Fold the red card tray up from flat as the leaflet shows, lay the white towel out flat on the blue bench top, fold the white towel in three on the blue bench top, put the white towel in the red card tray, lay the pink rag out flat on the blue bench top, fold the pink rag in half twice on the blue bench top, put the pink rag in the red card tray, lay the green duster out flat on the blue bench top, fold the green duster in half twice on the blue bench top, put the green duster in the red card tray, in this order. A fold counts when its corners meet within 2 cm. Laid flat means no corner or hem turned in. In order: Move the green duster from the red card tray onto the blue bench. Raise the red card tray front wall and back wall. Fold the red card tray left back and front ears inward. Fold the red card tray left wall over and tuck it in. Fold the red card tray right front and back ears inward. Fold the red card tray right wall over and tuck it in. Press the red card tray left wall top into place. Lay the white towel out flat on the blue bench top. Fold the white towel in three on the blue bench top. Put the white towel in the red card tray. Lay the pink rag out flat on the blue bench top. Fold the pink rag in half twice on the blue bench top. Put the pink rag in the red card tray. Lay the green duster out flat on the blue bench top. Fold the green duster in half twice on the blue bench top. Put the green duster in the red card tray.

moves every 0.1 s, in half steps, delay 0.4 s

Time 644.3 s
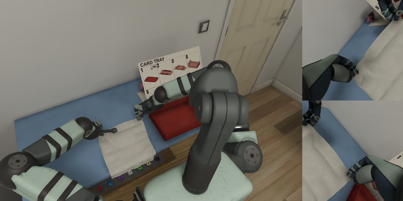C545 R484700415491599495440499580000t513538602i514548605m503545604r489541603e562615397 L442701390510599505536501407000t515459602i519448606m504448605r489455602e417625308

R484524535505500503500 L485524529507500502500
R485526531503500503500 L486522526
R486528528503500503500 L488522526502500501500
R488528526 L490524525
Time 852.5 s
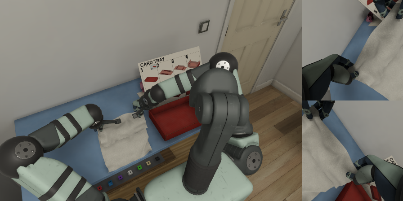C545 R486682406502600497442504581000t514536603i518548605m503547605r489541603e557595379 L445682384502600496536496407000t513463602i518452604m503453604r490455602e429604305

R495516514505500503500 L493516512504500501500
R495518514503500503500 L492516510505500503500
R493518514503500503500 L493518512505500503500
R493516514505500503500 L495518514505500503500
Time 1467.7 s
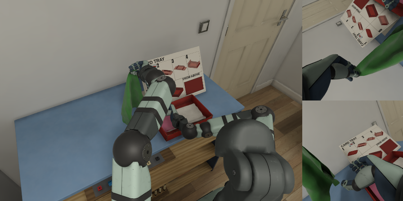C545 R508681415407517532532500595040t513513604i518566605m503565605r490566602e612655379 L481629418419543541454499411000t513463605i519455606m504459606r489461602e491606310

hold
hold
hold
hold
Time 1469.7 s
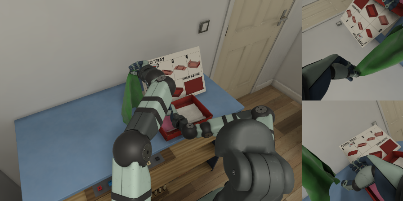C545 R508681415407517532532500595040t513513604i518566605m503565605r490566602e612655379 L481629418419543541454499411000t513463605i519455606m504459606r489461602e491606310

hold
hold
hold
hold
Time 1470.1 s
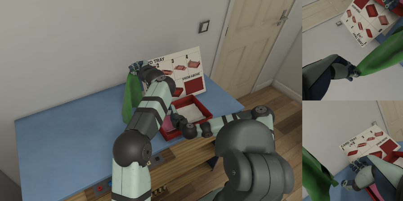C545 R508681415407517532532500595040t513513604i518566605m503565605r490566602e612655379 L481629418419543541454499411000t513463605i519455606m504459606r489461602e491606310

hold
hold
hold
hold
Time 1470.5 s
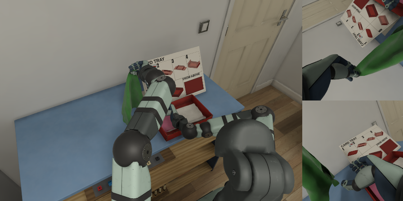C545 R508681415407517532532500595040t513513604i518566605m503565605r490566602e612655379 L481629418419543541454499411000t513463605i519455606m504459606r489461602e491606310

R488508493501496506500m500501500e485516506
R479516489503494514500t500499500i500501500r500501500
R477518489506496517500
R477516489506496517500
R478508493505498511500
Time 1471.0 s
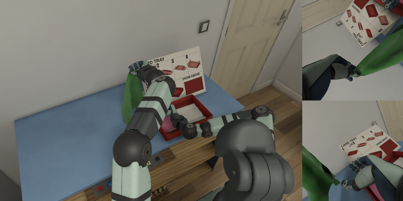C545 R507682414406515531531500595040t513513604i518566605m503566605r490566602e611656380 L482629418419542541454499411000t513463605i519455606m504459606r489461602e491605310

R479500499
R478498501
R475498500
R476498502
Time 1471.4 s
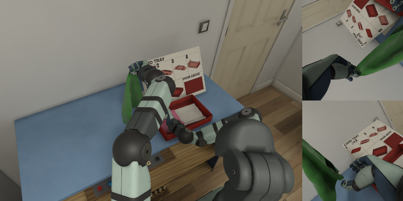C545 R502685413404504528528500596042t513512604i518567605m503566605r490567602e601661383 L481630418419543541454499411000t513463605i519455606m504459606r489461602e491605310

R474498504t500501500i500499500r500499500
R474498504
R476500502
R485500500
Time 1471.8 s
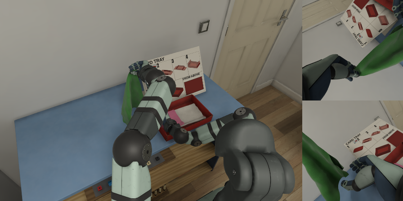C545 R497685414404504528528500596042t513512604i518567605m503566605r490567602e597661383 L481629418419543541454499411000t513463605i519455606m504459606r489461602e491605310

hold
hold
hold
hold
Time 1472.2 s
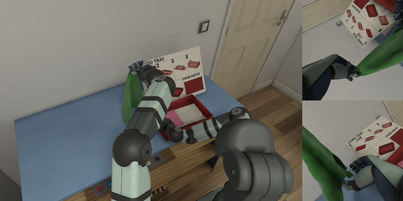C545 R492685416404504528528500596041t513513604i518566605m503566605r490566602e593662384 L481629418419543541454499411000t513463605i519455606m504459606r489461602e491605310

hold
hold
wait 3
R499498496
R493498498
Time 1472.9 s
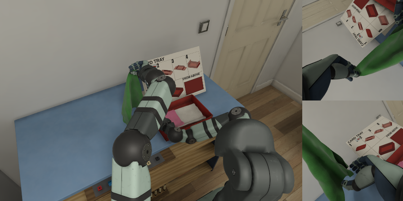C545 R492685416404504528528500596041t513513604i518566605m503566605r490566602e593662384 L481629418419543541454499411000t513463605i519455606m504459606r489461602e491605310

R489500499
R487502499
R487500499
hold
hold
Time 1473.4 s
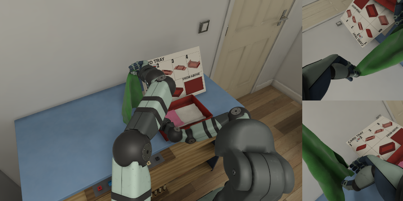C545 R491685416404504528528500596040t513513604i518566605m503566605r490566602e592662384 L481629418419543541454499411000t513463605i519455606m504459606r489461602e491605310

hold
Rt500503500i500496500m500496500r500497500
Ri500498500m500499500r500496500
Rt501510498i500495499m500497499
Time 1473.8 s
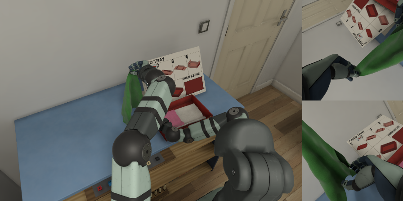C545 R490685416404504528528500596040t513513604i518566605m503566605r490566602e591662384 L481629418419543541454499411000t513463605i519455606m504459606r489461602e491605310

Rt500502500i500498500m500498500
Rt500503500i500497500m500498500
Rt500508499i500494500m500496500
Rt500501500i500498500m500498500r500497500
Rt500499500r500496500
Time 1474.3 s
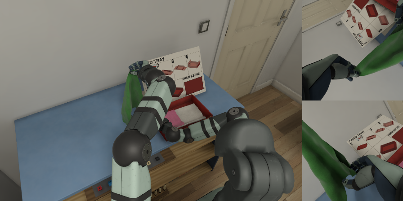C545 R490685416404504528528500596031t513519604i518561605m503563605r490562602e591662384 L481629418419543541454499411000t513463605i519455606m504459606r489461602e491605310

Rt500503500i500498500m500498500r500494500
Rt500499501i500499500m500499500r500499500
Rt500501500r500498500
Rt500508498i500495499m500497499r500499500
Rt500502500i500498500m500497500r500496500
